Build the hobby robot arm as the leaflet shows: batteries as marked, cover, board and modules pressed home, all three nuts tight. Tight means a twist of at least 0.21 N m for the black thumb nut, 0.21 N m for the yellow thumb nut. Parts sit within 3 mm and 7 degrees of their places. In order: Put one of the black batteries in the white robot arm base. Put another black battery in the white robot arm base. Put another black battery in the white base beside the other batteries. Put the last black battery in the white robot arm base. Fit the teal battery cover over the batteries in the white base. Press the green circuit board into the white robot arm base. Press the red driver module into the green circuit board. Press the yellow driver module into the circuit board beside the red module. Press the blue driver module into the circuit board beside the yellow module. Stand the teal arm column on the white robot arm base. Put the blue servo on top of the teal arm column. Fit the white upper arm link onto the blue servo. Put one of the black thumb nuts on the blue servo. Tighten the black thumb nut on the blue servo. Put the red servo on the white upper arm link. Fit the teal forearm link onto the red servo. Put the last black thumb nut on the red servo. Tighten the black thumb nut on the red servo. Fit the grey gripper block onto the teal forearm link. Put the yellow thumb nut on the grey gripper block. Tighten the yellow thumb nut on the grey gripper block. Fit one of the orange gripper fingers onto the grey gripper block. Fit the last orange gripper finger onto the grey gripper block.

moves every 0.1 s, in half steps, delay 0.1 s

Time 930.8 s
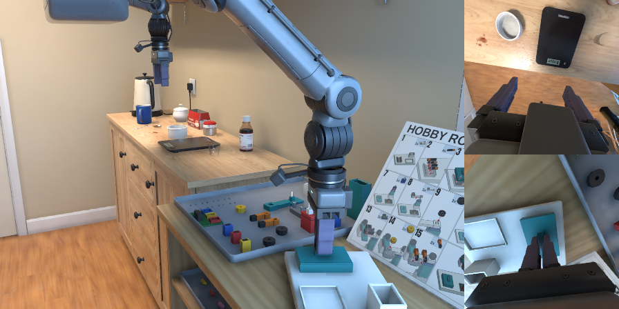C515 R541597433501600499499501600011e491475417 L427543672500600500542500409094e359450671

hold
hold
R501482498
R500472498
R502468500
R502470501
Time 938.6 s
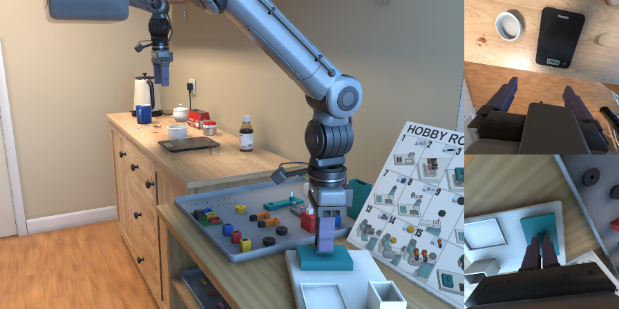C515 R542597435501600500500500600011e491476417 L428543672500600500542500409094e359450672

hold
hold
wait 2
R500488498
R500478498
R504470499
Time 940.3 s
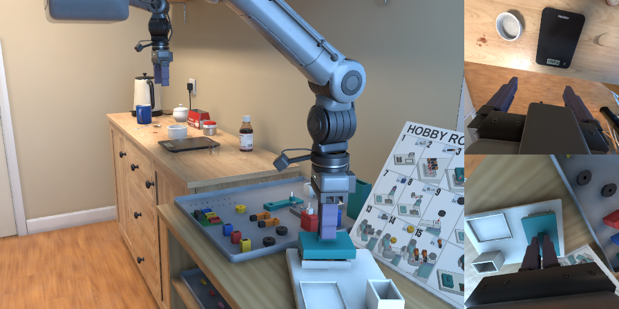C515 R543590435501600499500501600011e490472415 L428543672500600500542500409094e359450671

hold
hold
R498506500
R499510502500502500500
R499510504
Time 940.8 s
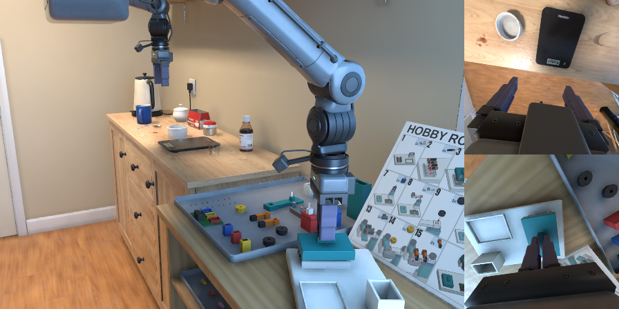C515 R542592435501600499500501600011e490473415 L428543672500600500542500409094e359450671

R499510504
R499510504
R499514504500502502500
R499514504
R499512504
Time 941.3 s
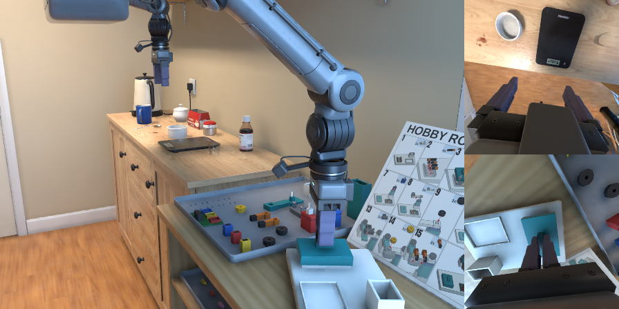C515 R542595436500600499502501600011e491475417 L428543672500600500542500409094e359450671

R500512502
R500512502502498500500
R499512502
R498514500
R498518500
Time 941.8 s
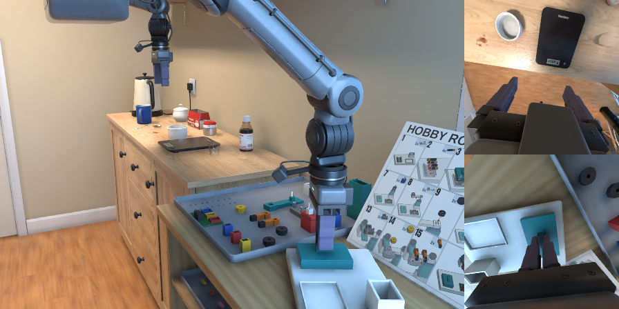C515 R542597436501600499501500600011e491477418 L428543672500600500542500409094e359450672

R500522500
R499500502
R500500500
R500500500
hold
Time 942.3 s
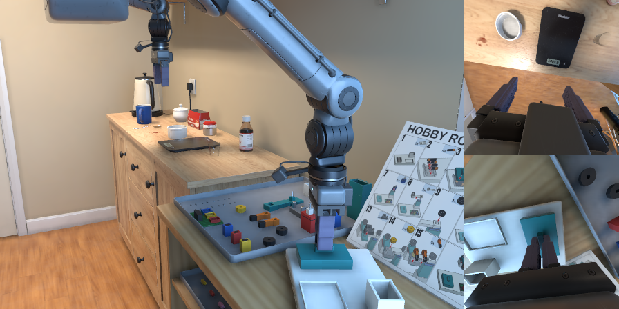C515 R542597437501600500501500600011e491477417 L428543672500600500542500409094e359450671

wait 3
R502490500
R500480500
R502472500
R504470499
R504478499
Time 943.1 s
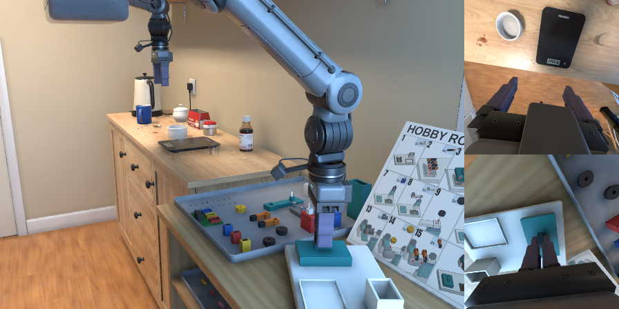C515 R542595437501600500501500600011e490475416 L427543672500600500542500409094e359450671

hold
hold
R504488501
R506484501496498501500
hold
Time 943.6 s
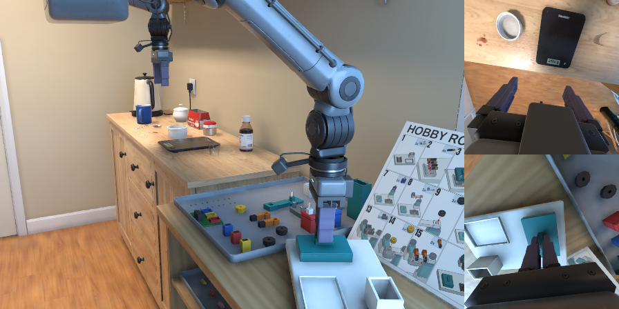C515 R542593437500600500501500600011e490474416 L427543672500600500542500409094e359450671

hold
hold
R496502501500500500500
R498502500
R500498498
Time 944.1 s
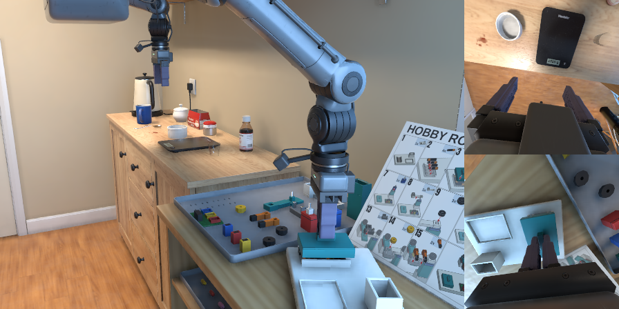C515 R543591437500600499500501600011e491473416 L428543672500600500542500409094e359450671

R500484498
R500466500
R500454500
R500452500
R500458500
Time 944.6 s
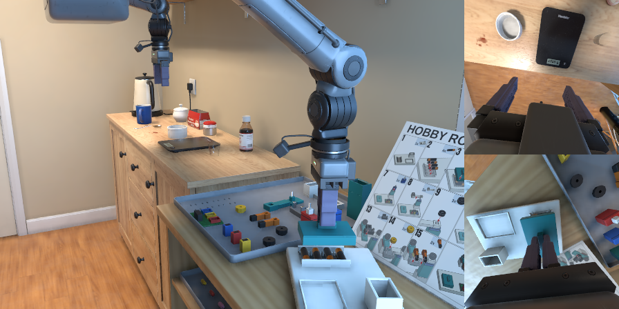C515 R543583437501600499500501600011e489469413 L428543672500600500542500409094e359450671

R500466500
R500480500
hold
hold
hold
R499518502
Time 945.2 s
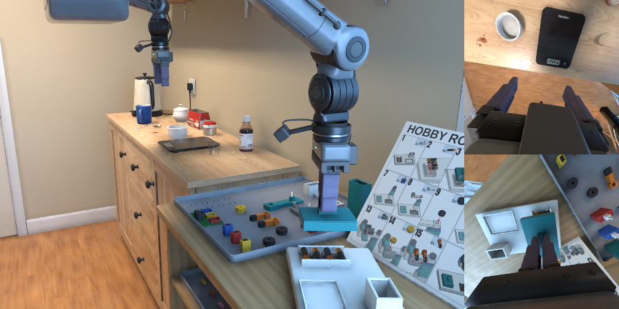C515 R543577437500600499501501600011e488465411 L428543672500600500542500409094e359450671

R499534504500502502500
R499540506
R499540504
R499538502500502500500
R499534502
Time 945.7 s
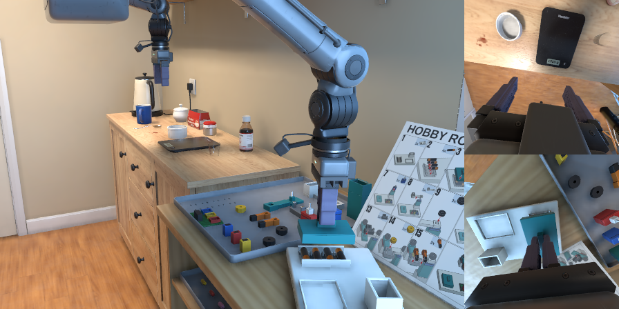C515 R543586438499600499501501600011e490471414 L428543672500600500542500409094e359450671

R500518502
hold
R500500500
hold
hold
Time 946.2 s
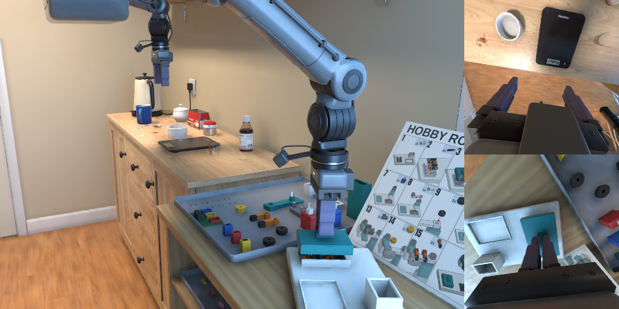C515 R542590438499600499502501600011e490473416 L428543672500600500542500409094e359450671

R500504500
R502508500502500500500
R502512500
R500512500
R498512500
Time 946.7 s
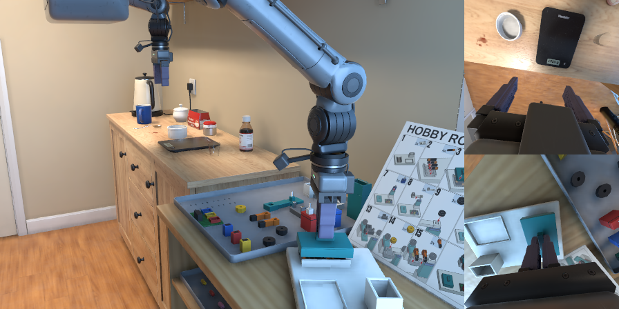C515 R543592438500600500502500600011e491474416 L428543672500600500542500409094e359450671

R500510498
R500510498
R498512500
R500512502
R500510500500500502500
